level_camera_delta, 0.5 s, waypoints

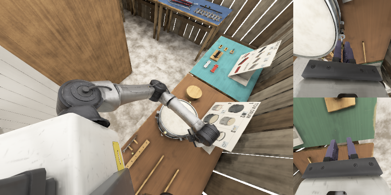R -254 734 -271, -17 93 -32, -73 9 68, 27. L 271 646 45, 0 100 0, 28 0 -96, 9. Base. Head 70 64. Camera 867, 0 90 44, 100 0 0

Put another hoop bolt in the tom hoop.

R500500500499499500500 L502504500500500500491 B500500500 E498500
